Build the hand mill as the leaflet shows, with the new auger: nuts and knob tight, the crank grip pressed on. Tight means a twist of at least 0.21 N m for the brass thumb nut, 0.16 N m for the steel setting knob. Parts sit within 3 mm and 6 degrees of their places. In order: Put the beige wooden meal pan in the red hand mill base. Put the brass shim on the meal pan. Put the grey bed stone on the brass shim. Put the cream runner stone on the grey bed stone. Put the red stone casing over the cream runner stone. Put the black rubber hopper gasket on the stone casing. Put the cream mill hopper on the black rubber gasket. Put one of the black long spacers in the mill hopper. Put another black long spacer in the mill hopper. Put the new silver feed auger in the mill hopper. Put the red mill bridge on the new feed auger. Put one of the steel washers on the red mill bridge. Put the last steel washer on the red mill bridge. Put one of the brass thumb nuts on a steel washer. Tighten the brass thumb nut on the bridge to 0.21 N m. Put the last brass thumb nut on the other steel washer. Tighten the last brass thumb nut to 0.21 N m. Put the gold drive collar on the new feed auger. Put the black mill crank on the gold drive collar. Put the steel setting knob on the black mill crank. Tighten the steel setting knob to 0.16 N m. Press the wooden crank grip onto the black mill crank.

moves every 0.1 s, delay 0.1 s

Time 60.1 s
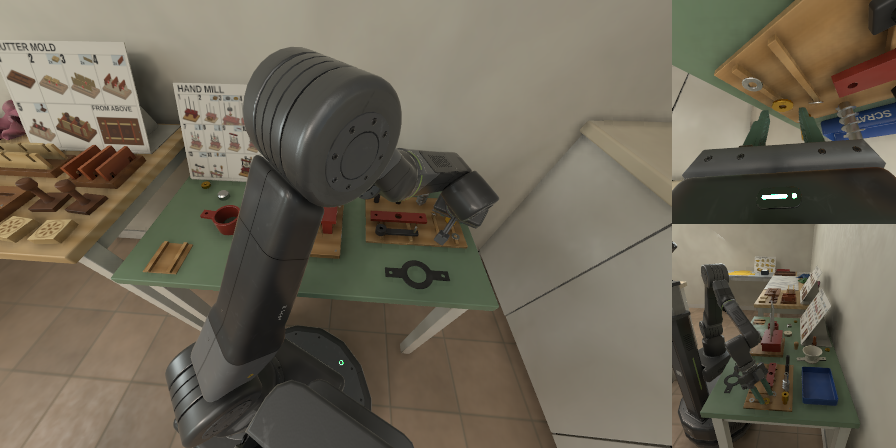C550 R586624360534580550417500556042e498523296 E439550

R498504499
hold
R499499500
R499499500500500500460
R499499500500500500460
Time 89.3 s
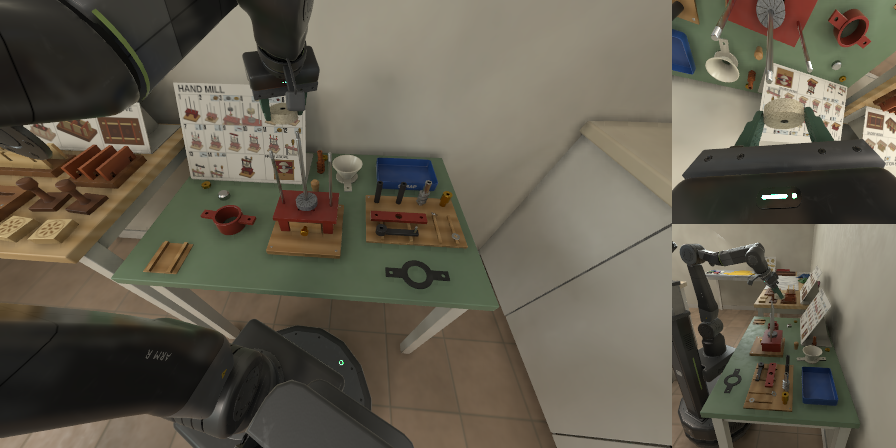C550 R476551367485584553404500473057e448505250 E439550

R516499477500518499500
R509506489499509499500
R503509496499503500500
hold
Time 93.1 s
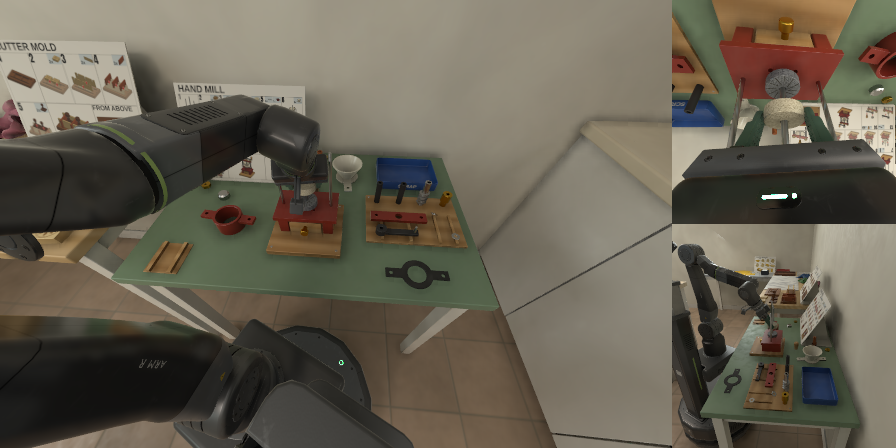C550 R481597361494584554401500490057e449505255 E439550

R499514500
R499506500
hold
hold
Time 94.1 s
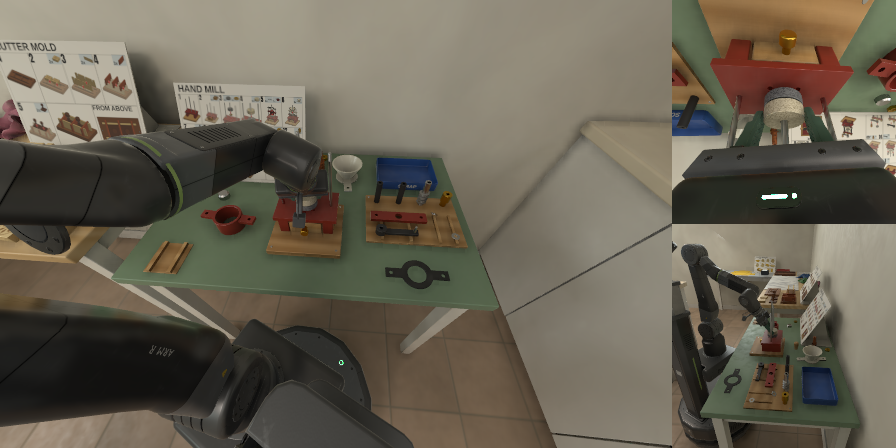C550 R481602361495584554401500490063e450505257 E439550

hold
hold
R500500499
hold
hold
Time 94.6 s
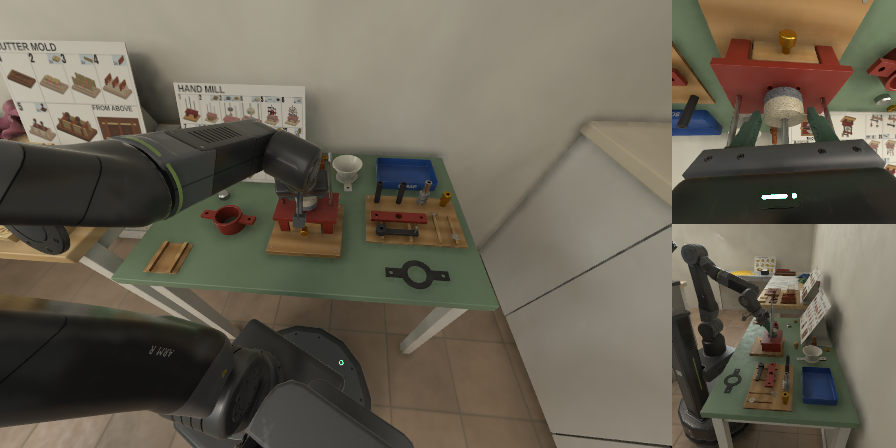C550 R481602361494584555401500490066e450505257 E439550

hold
R500493495
R500486491
R497484489500501500500
R490487488500502500530
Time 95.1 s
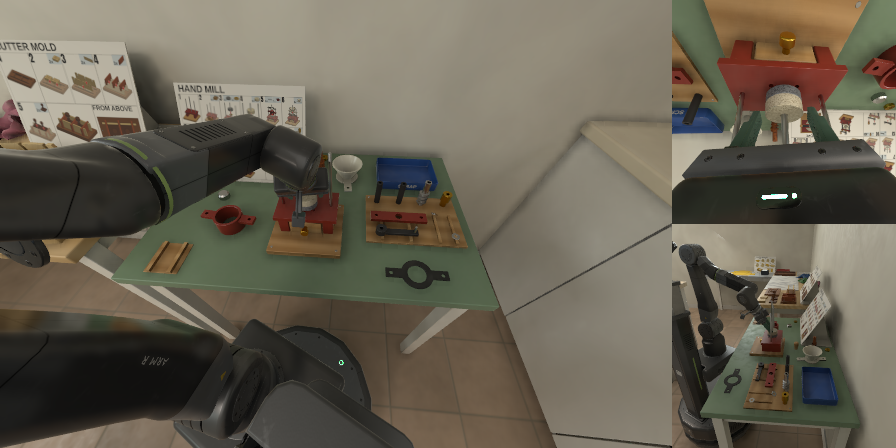C550 R481598358495584555400500491066e448505252 E439550

R476490484501504500500
R464493482503506500500
R459498486503507500500
R458503493502506500500
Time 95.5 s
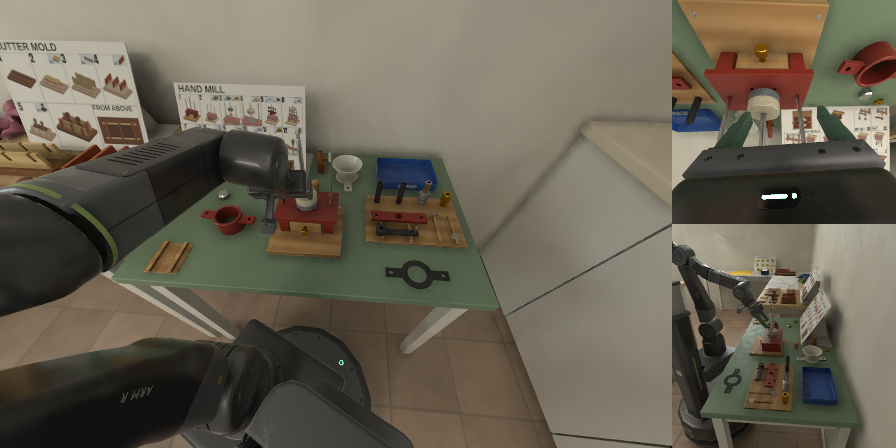C550 R467595351500582557400501499096e450507236 E439550

R457508502502505500500
R456512508502505501500
R454514513502505501500
R453515515502504500500
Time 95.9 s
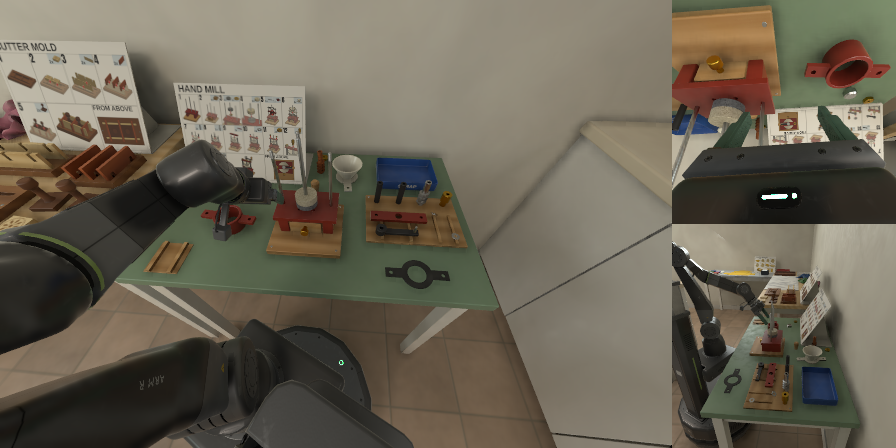C550 R448599354505580560400501507096e457506241 E439550

R451515515502505500500
R452513514502506501500
R459512509502505501500
R469511504502504501500
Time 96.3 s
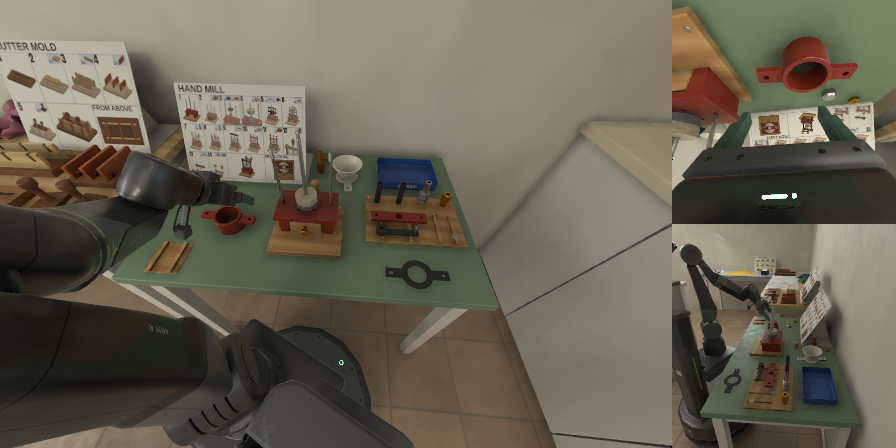C550 R429605359510578561401501515096e452505256 E439550

R482510502501503501500
R493509501
R499506500500500500500
hold
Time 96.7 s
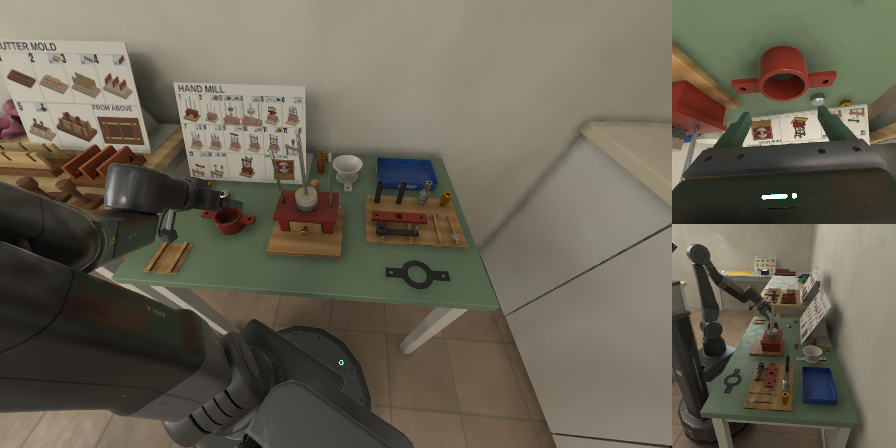C550 R424608360511578562402500517096e449505262 E439550

hold
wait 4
R501500500
hold
R500500500
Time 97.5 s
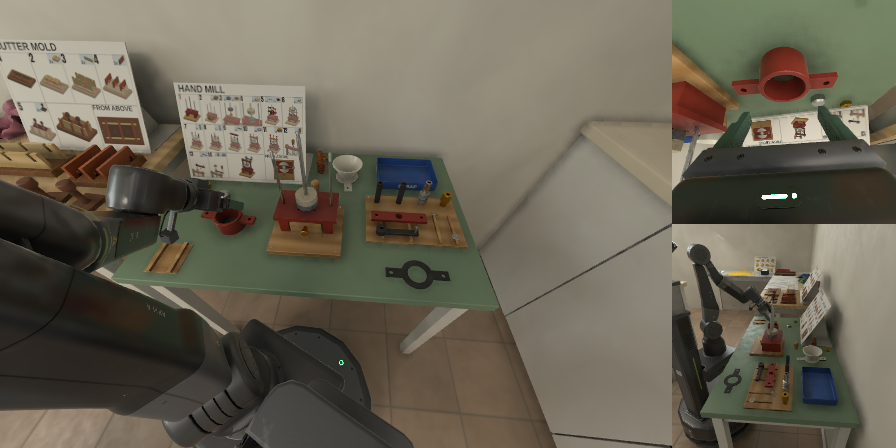C550 R424609360511578562401500517096e449505262 E439550

hold
hold
R499505500
R498512500
R497518501
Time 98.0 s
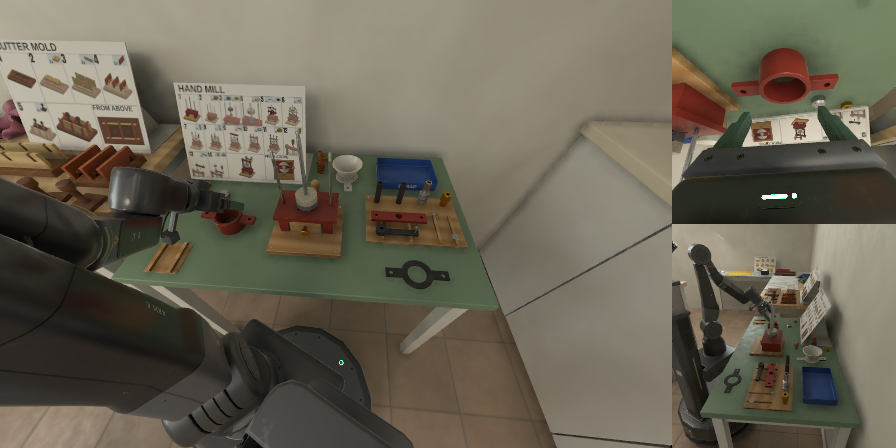C550 R424611360511578562402500517096e447505264 E439550

R497520501
R497517500
R499511499
R500505499
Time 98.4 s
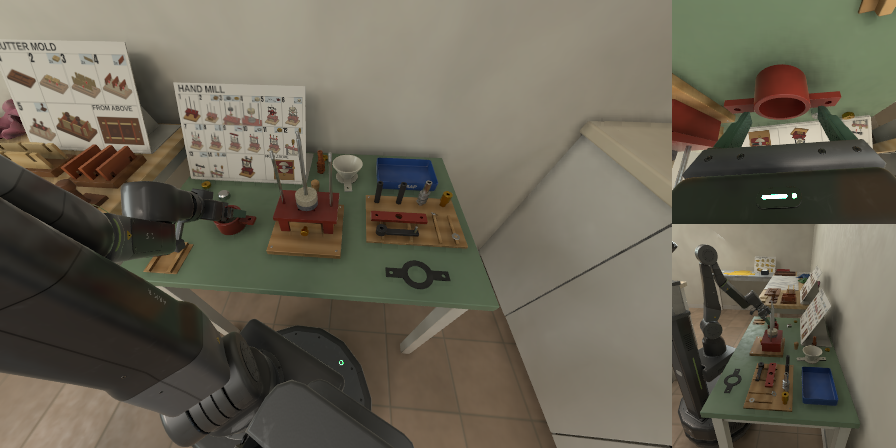C550 R423618360511578562402500517096e444505270 E439550

hold
hold
R500501500500500500460
R500501500500500500460
R500501500500500500460
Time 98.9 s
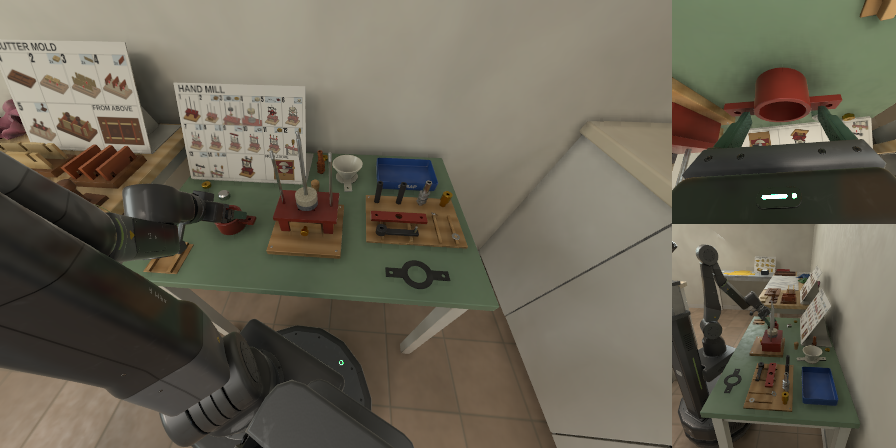C550 R423618360511578562402500517096e443505270 E439550

hold
R500501500500500500460
R499501500500500500490
R499501500500500500490
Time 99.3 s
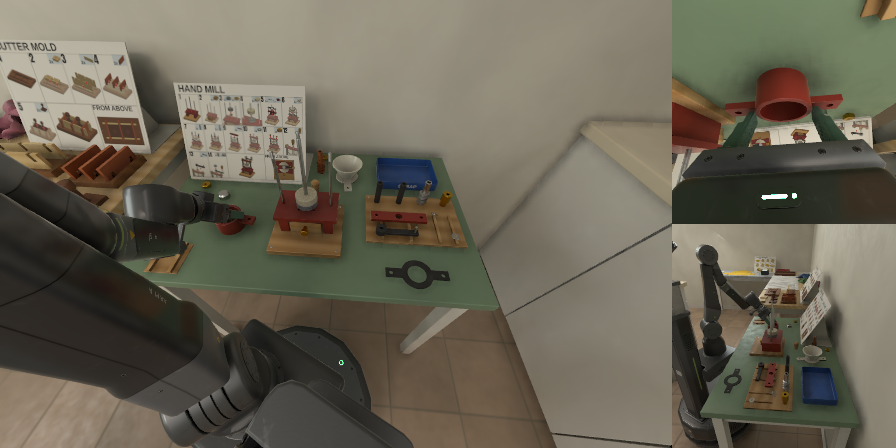C550 R423618360511577562402500517079e443505270 E439550

R499501500499500500490
hold
hold
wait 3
R500495500
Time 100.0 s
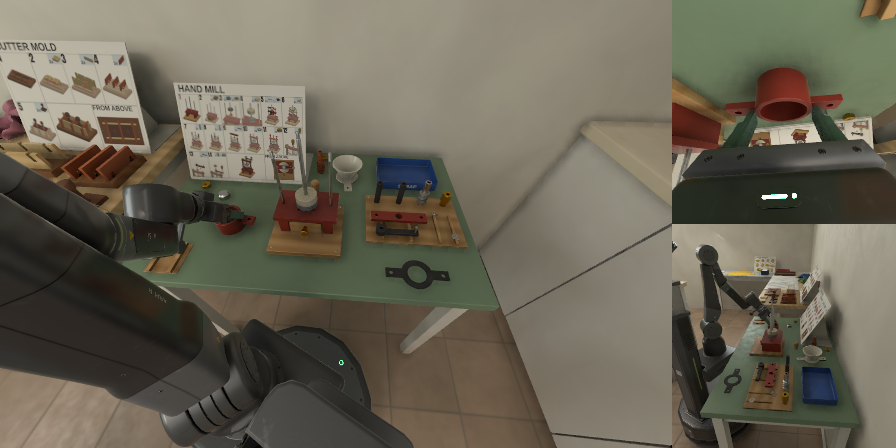C550 R423618360511578562402500518079e443505270 E439550

R500487500
R503471502
R507456503501500500500
R511446503501499500500
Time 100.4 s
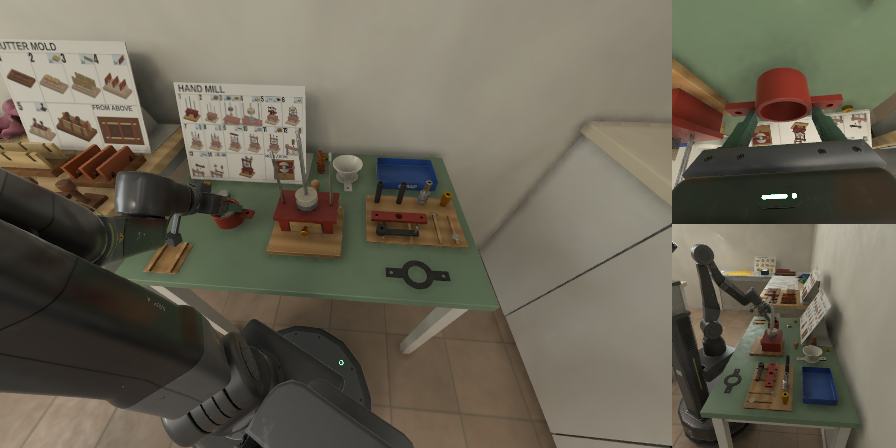C550 R424607361511578562402500517079e449505261 E439550

R514441503
R517440504500499499500
R520441505500498499500
R524442504501498500500
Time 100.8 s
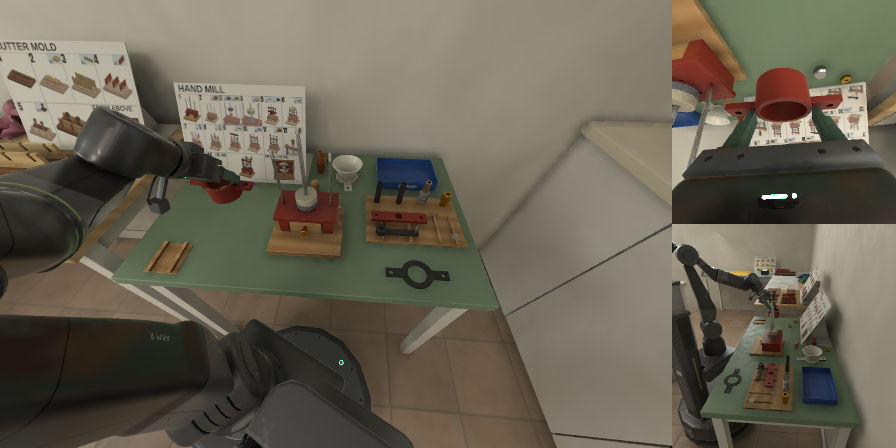C550 R431582363509578562401500514079e458506247 E439550

R528442503501498500500
R531444503
R534446504500498499500
R540451503500498499500
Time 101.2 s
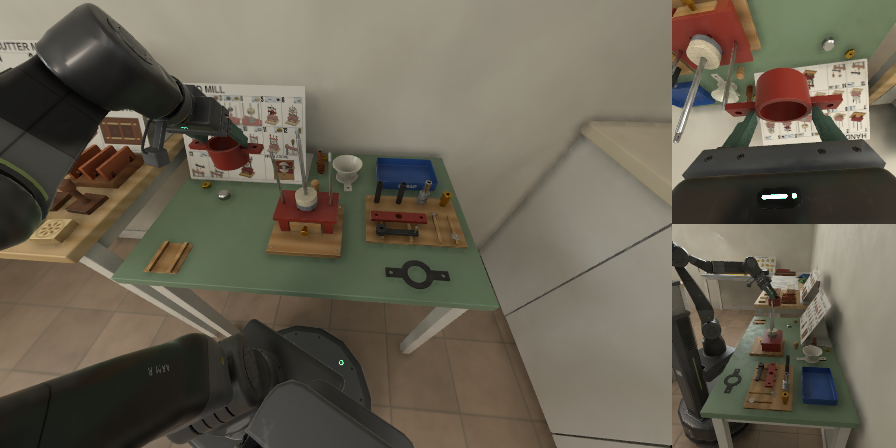C550 R445558364507578562401500511079e459507238 E439550

R547456501501498500500
R552465498
R555473495500499499500
R552482495
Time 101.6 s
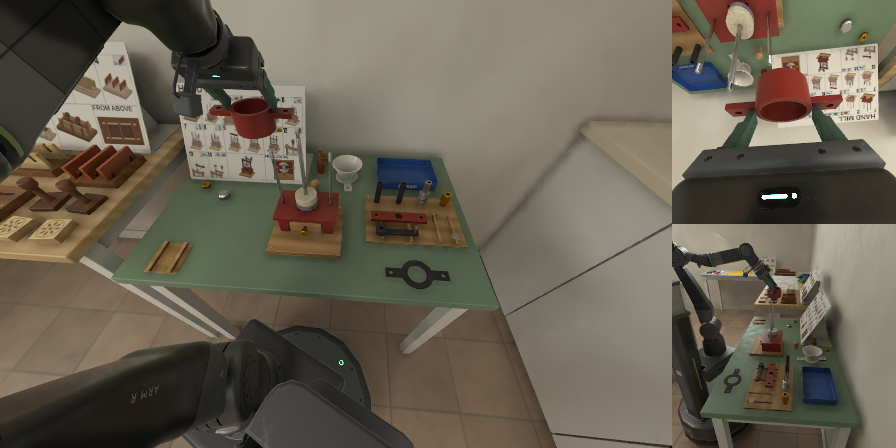C550 R466543363504578563400499507079e451507236 E439550

R545490496500500499500
R531499497
R518506498
R508515499
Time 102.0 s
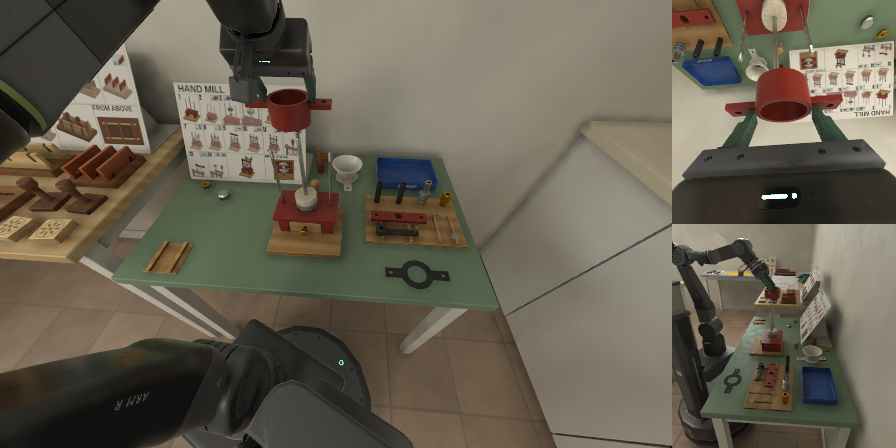C550 R481541362504578563400500507079e447507238 E439550

R502523500
R499526500
R498526500
R499526500
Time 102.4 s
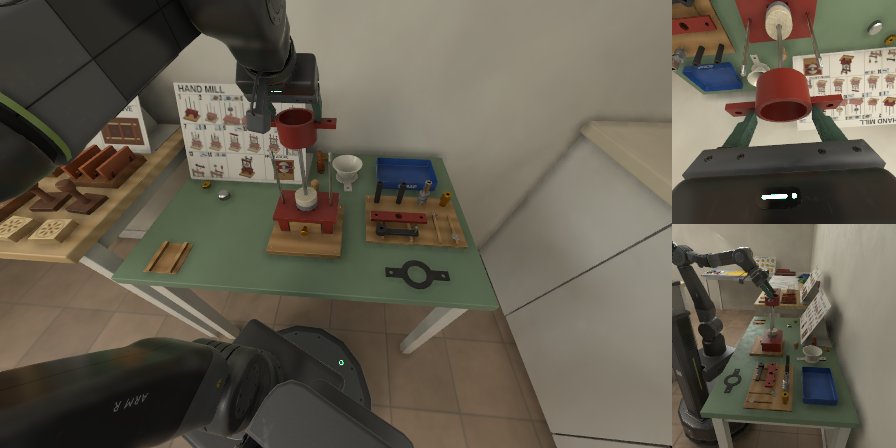C550 R481552362505578563400500507079e447507238 E439550

R500526501
R500521501
R499514500
R499507499
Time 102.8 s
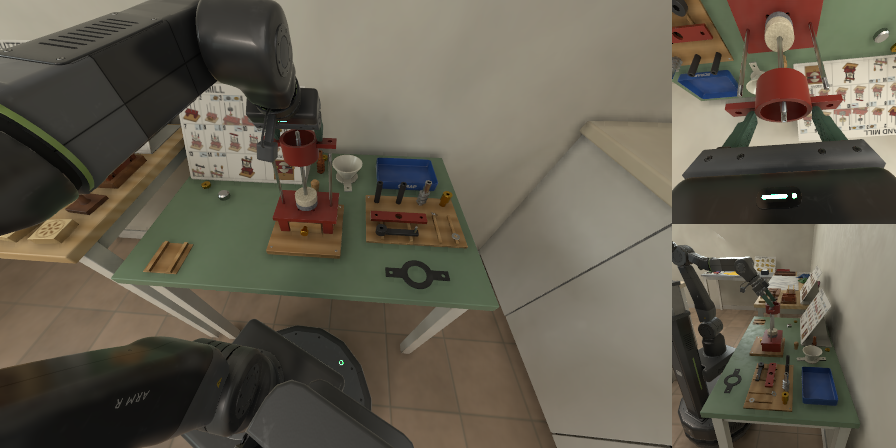C550 R481562363505578563400500507079e447506239 E439550

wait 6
R499499499
hold
hold
hold
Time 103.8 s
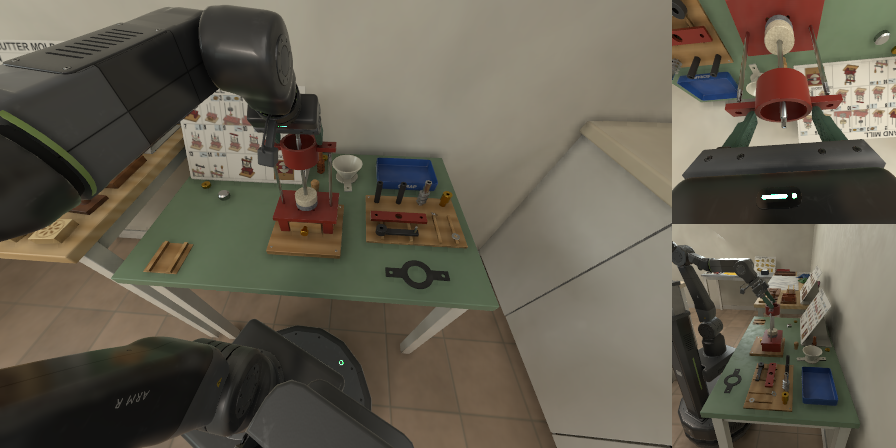C550 R481563362505578563400500507079e447506239 E439550

R499500498
R499501496
R499502496
R499503498
R499504499
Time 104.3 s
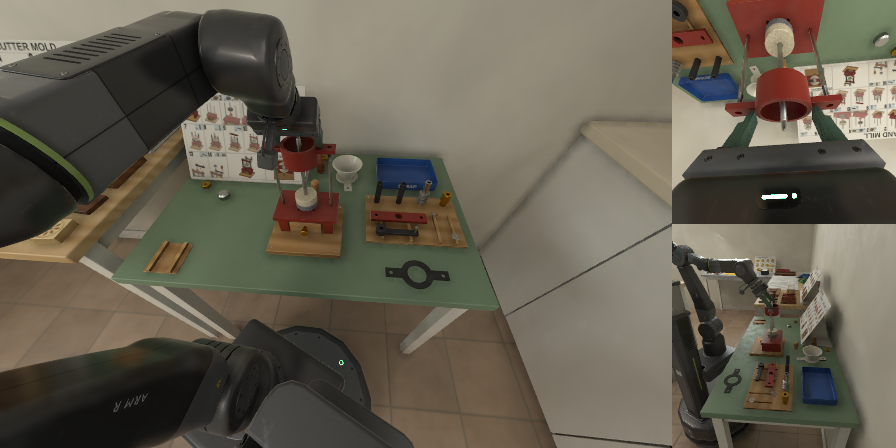C550 R481564361505578563400500507079e447507238 E439550

R499504500
R499504499
R499505499
R500504499
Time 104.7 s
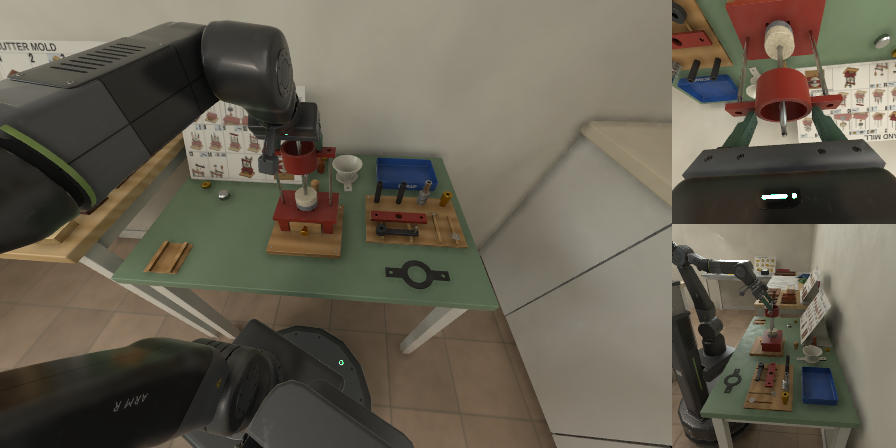C550 R481566361505578563400500507079e447507238 E439550

R500503499
R499504499
R499505499
R499504499
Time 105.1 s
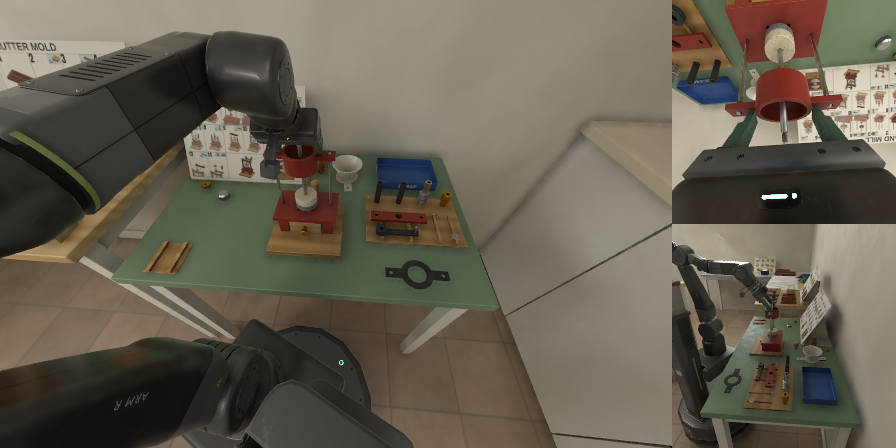C550 R481568361505578563400500507079e447507239 E439550

R500504499
R500504499
R500504499
R499499500500500500500
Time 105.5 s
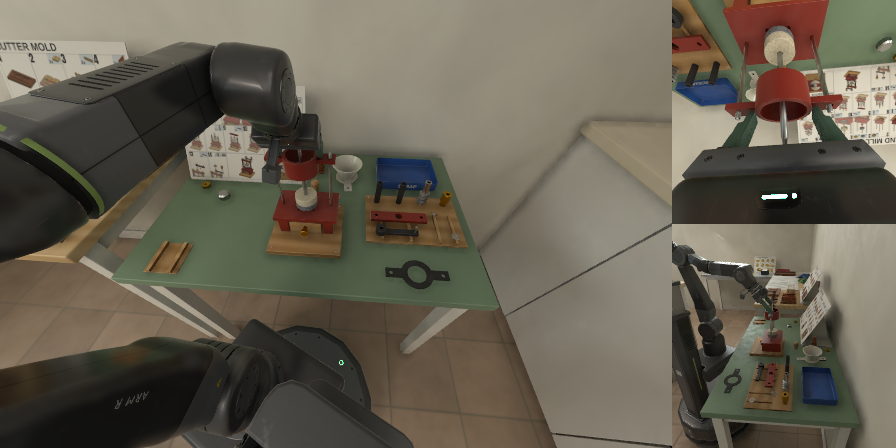C550 R481570361504577563400499507079e447506239 E439550

hold
R499497499
hold
hold
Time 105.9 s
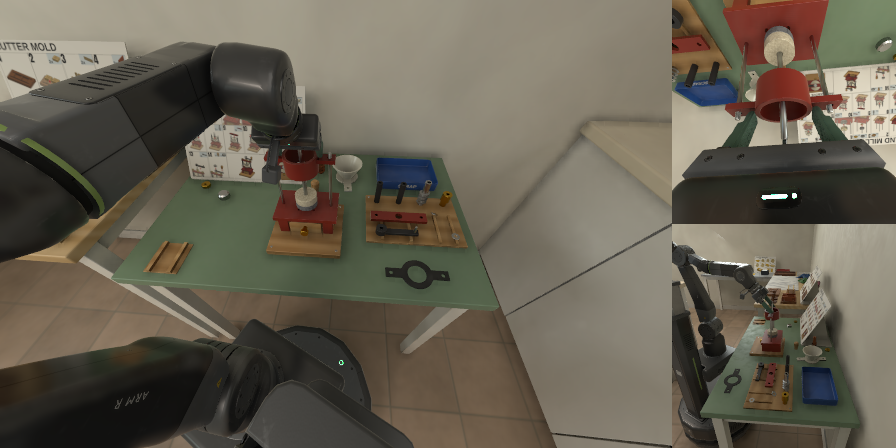C550 R481570361504577563400500507079e447507239 E439550

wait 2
R500499500500500499500
R499500501
hold
R497500499
R497500497
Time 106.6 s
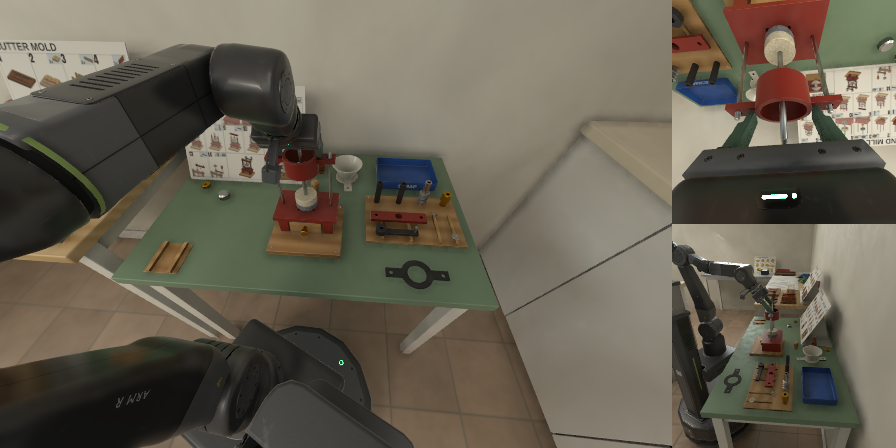C550 R481570362505578563400501507079e447507239 E439550

R497500496
R499499497
R500499496
R501500497
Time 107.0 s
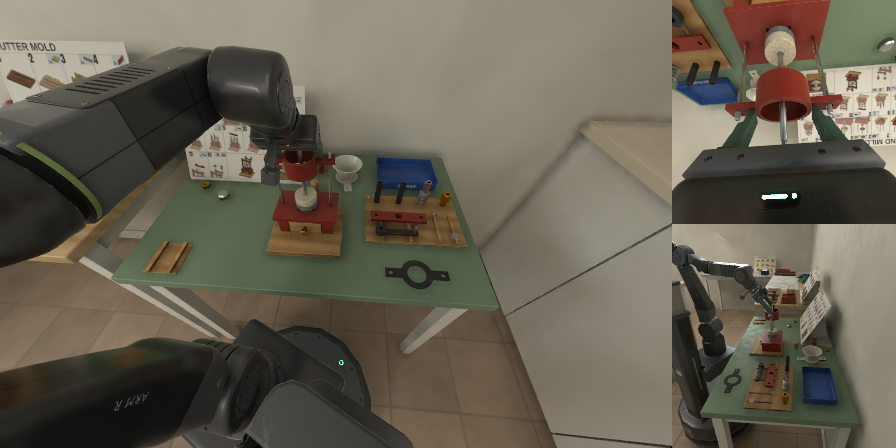C550 R481570361505577563400501507079e447507238 E439550

R502500497
R502500499
R501499500
R499499501
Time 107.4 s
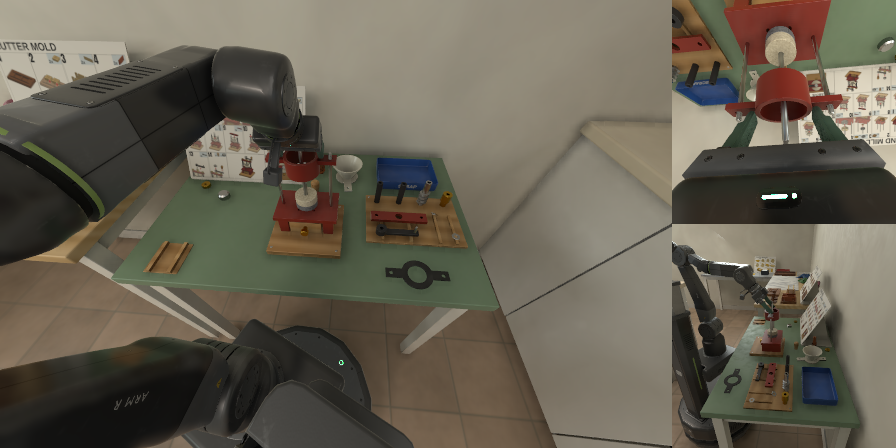C550 R481570361505577563400500507079e447506239 E439550

hold
R499499499
R499499497
hold
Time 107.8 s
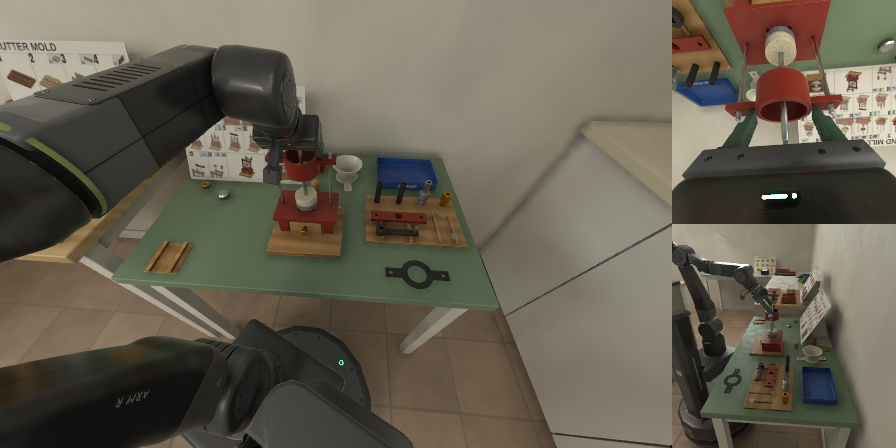C550 R481570361505578563400500507079e447507239 E439550

R499499498
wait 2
R499499499
R499498500
R499499500
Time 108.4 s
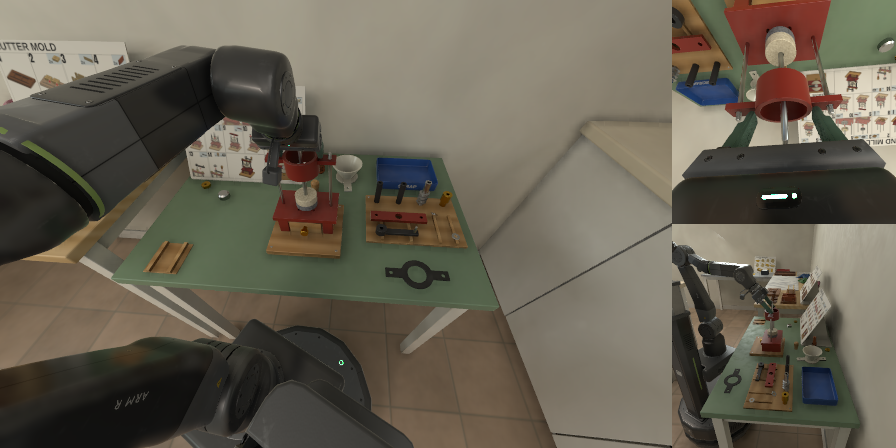C550 R481570361505577563400500507079e447507239 E439550

R500501500
R500502499
R499503499
R499502500
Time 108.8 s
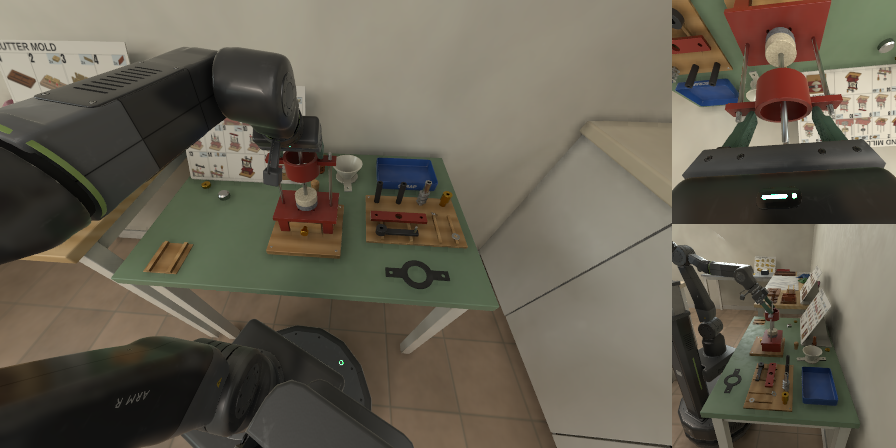C550 R481571361505577563400500507079e447506239 E439550

hold
hold
hold
R498504499
R498511499
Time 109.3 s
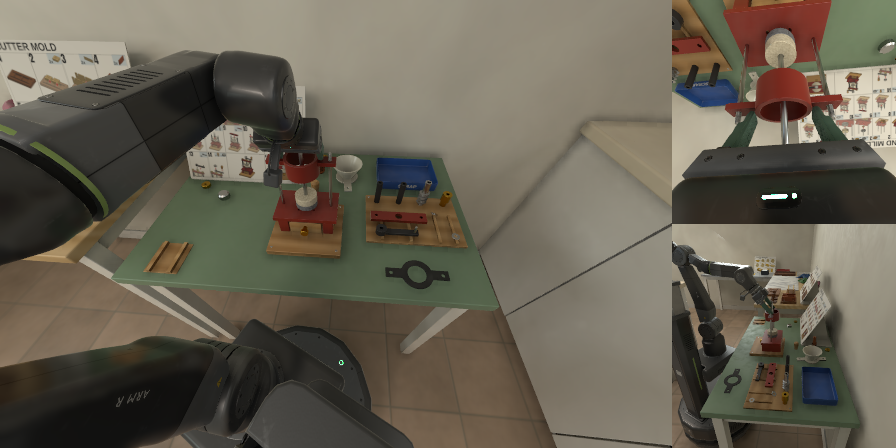C550 R481572361505578563400500507079e447506240 E439550

R499518500
R499522500
R499523500
R499522499
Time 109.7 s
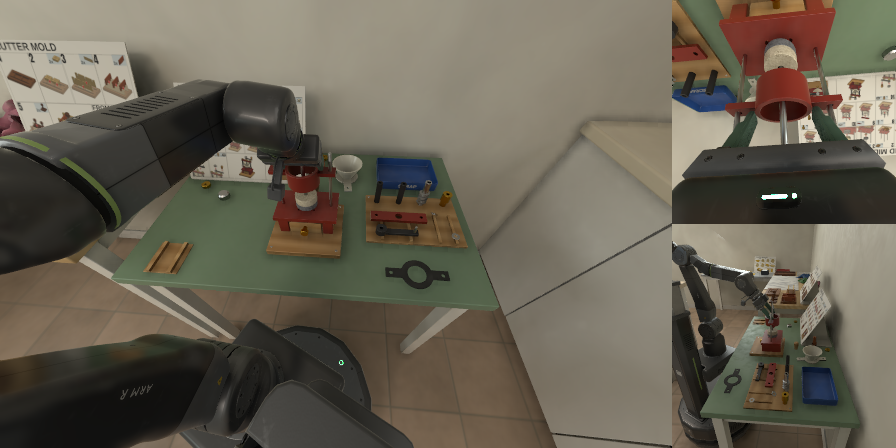C550 R481581362505577563400500507079e447506242 E439550

R499518499
R500511499
R500505499
hold
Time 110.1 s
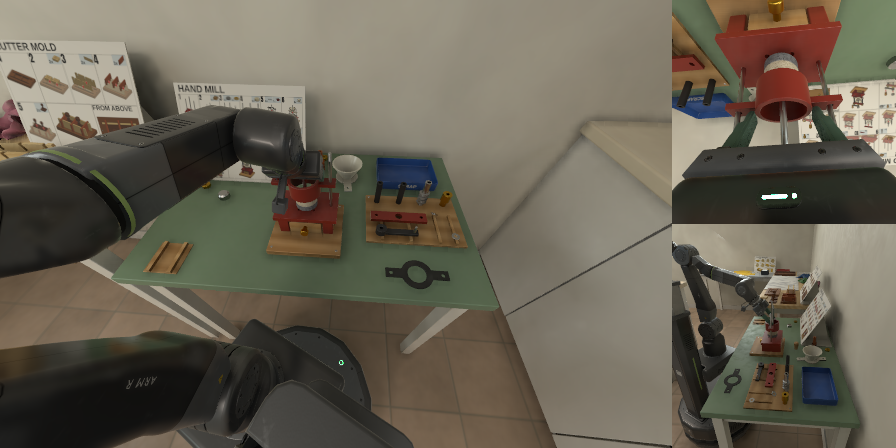C550 R481587361505578563400500507079e448506245 E439550

R499499499
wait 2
R499501499
R499503499
R500504500
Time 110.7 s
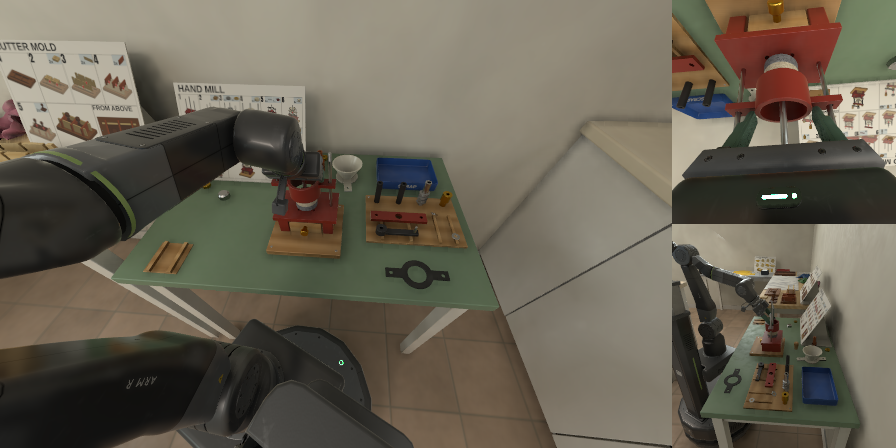C550 R481588361505577563400500507079e448506245 E439550

R500504500
R500504499
R500504499
R500505500
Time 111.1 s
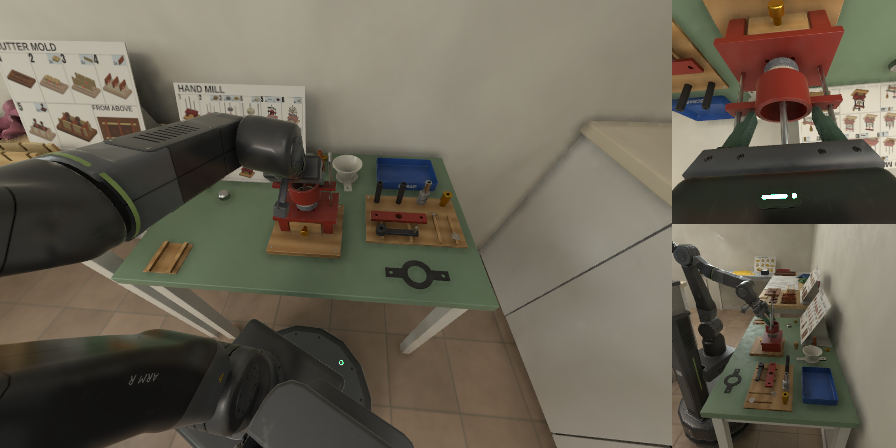C550 R481590361505578563400500507079e448505246 E439550

R499505499
R499504499
R499503500
R499504500
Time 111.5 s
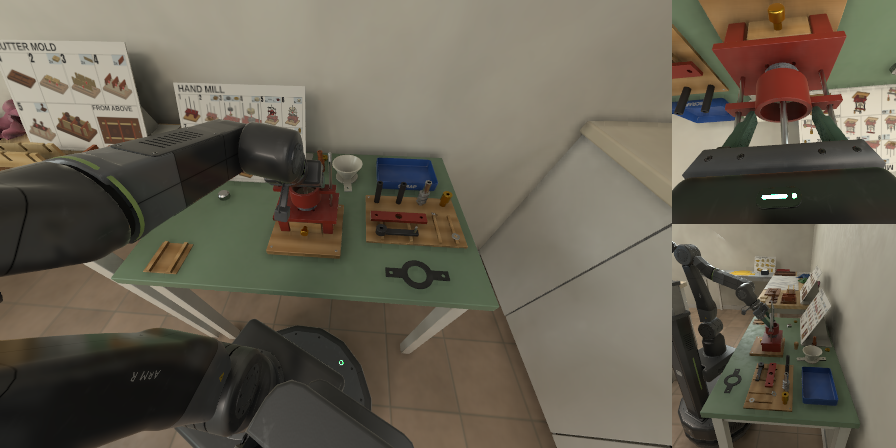C550 R481592361505577563400500507079e448505247 E439550

R499505499
R500505499
R500504499
R499504499
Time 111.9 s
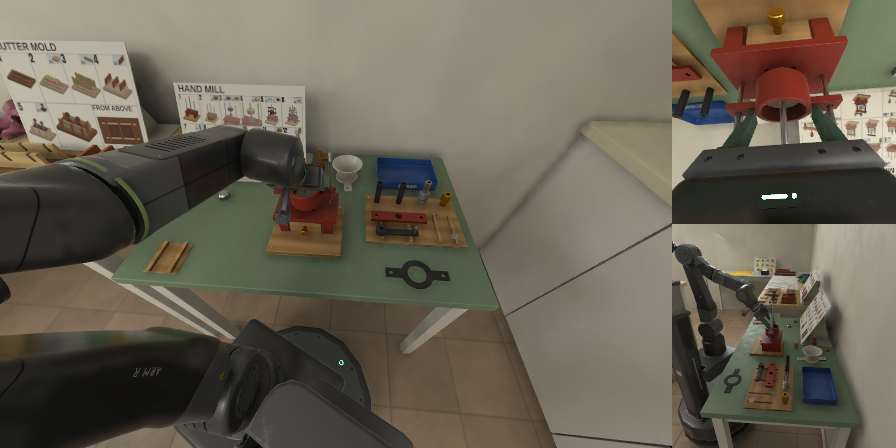C550 R481595361505578563400500507079e448505249 E439550

R499504500
R499504500
R499504499
R500504499
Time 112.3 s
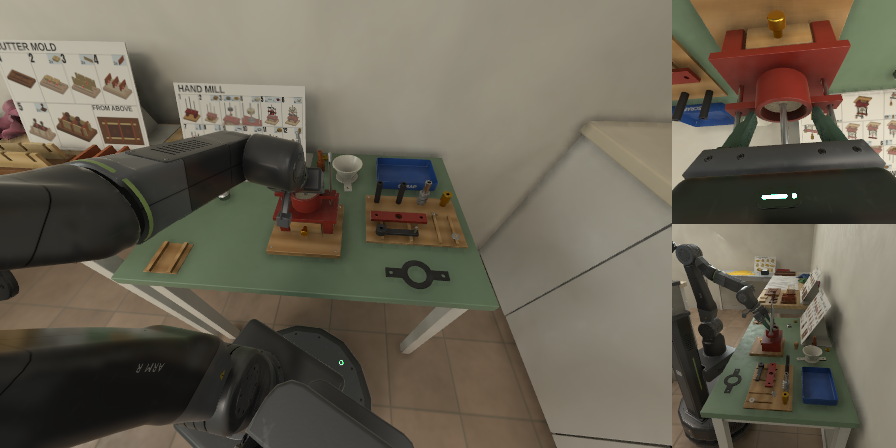C550 R481597362505578563400500507079e449505250 E439550

R500504500
R500502500
hold
hold
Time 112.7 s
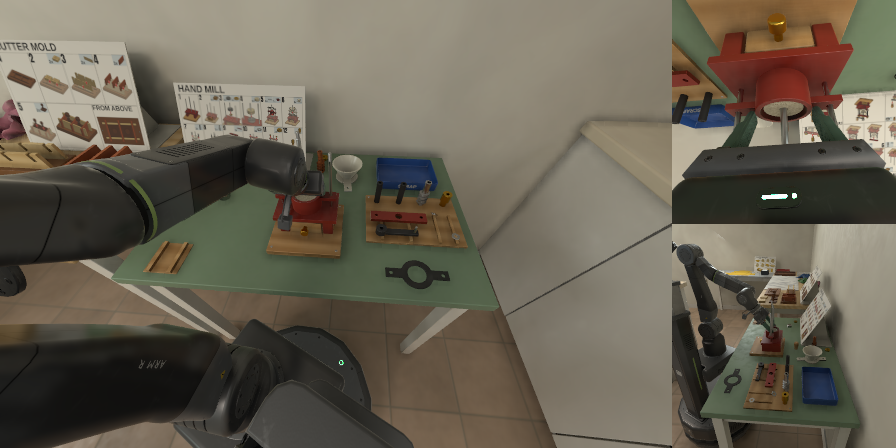C550 R481598362505577563400500507079e449505251 E439550

R499501499500500500514
R499501499500500500509
hold
hold
R500501500
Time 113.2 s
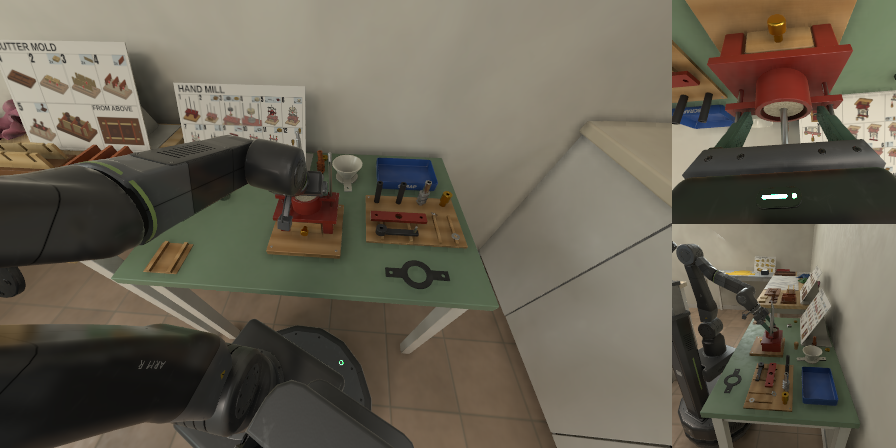C550 R481598362505577563400500507089e449505251 E439550

hold
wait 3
R499496496
R499491490
R498489482
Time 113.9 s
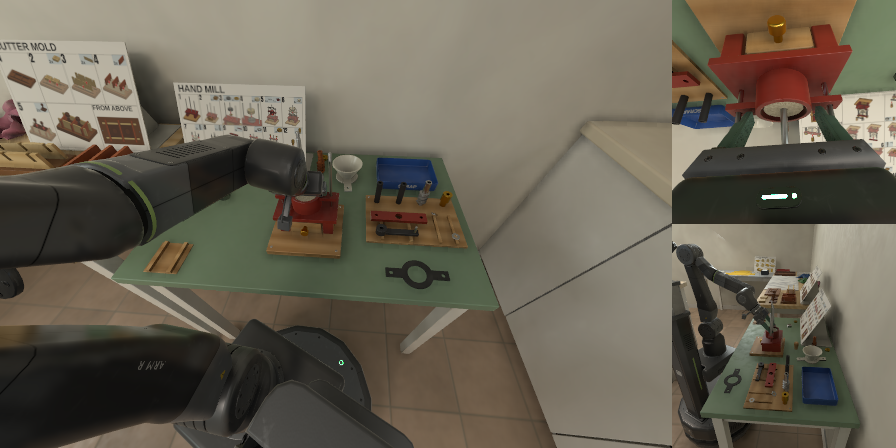C550 R481597360505578563400500507088e448505247 E439550

R498490475
R498494470
R497500469
R497504478
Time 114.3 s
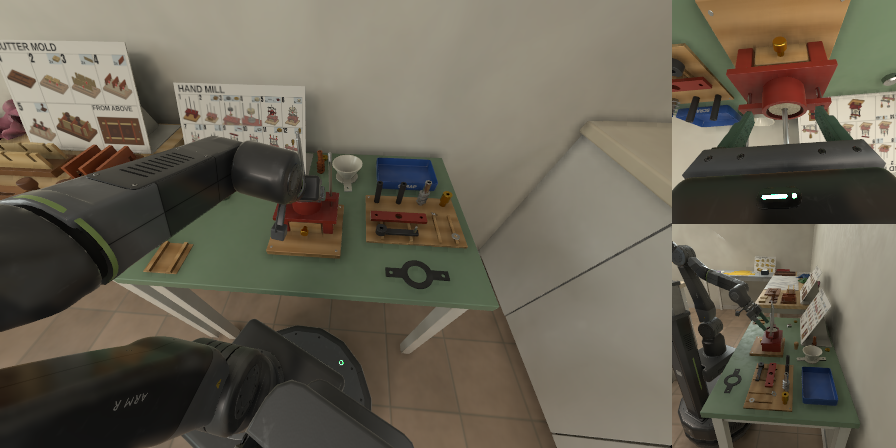C550 R480594349505577563400500507088e445508234 E439550

R498505488
R500504496
R500501499
hold
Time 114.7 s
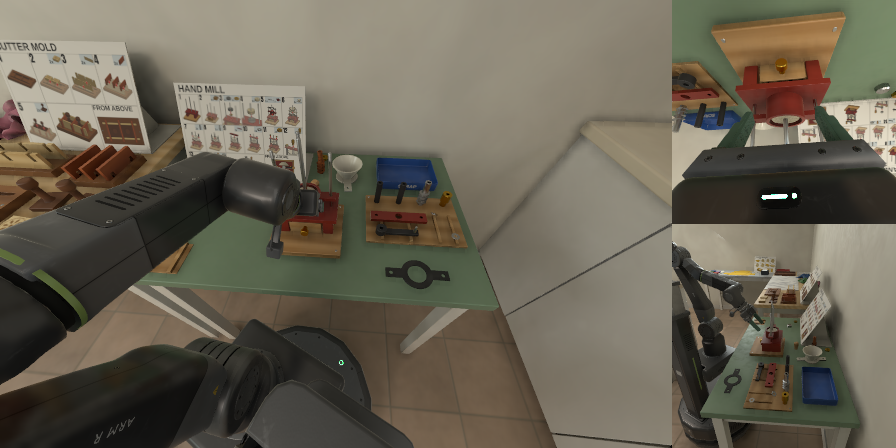C550 R480596344505577563400500507088e444508231 E439550

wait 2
R499499500
R499496500e501495501
R500491500e500490501
R500486500e500485501
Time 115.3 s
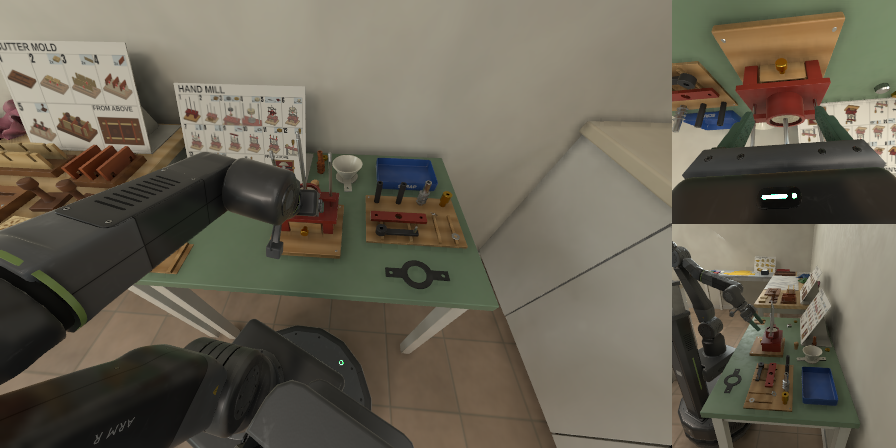C550 R480596344505577563400500507088e444508231 E439550

R500482500e500482501
R499478500e500480500
R499475500e500480498
R499474500e500480498
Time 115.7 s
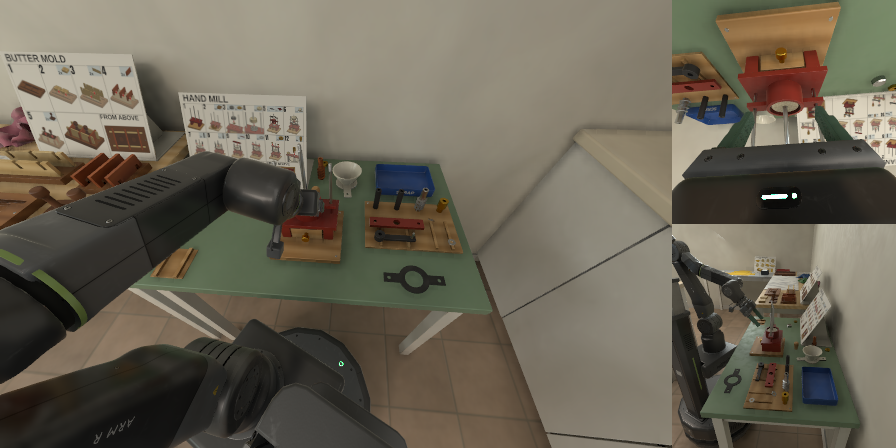C550 R480595344505577563400500507088e444508230 E439550

R500476500e500479499
R500478501e500479501
R499480501e501479501
R499480500e501479500
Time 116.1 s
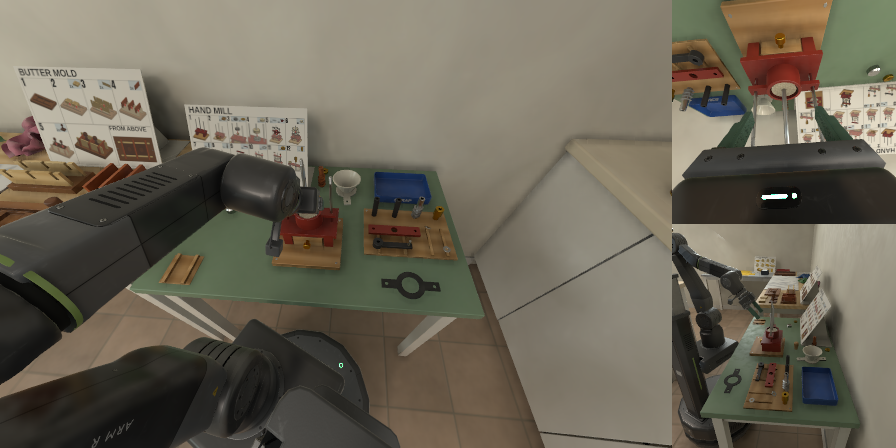C550 R480594344505577563400500507088e444508230 E439550

R500480500e500479500
R500479500e500480500
R499480500e500480500
R499479500e500480500
